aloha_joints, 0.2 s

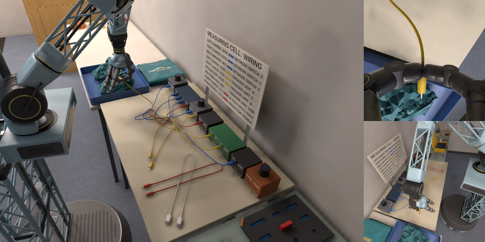R joints -17 48 53 112 -53 50 -112, 394 503 174, 0 -2 -100, -85 -52 1, 0, tips 0 -13 158, 30 104 173, 0 7 160, -30 102 174. Torso joints 606. Base. Camera 413 -843 909, 19 76 -62, 97 -23 1
[-0.296, 0.844, 0.928, 1.954, -0.920, 0.868, -1.951, 0.00, 0.000, -0.013, 0.158, 0.030, 0.104, 0.173, 0.000, 0.007, 0.160, -0.030, 0.102, 0.174, 0.606, 0.000, 0.000, 0.000]

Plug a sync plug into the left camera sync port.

[-0.314, 0.833, 0.857, 1.893, -0.839, 0.864, -1.720, 0.00, 0.000, -0.006, 0.154, 0.030, 0.108, 0.170, 0.000, -0.005, 0.153, -0.030, 0.108, 0.169, 0.606, 0.000, 0.000, 0.000]
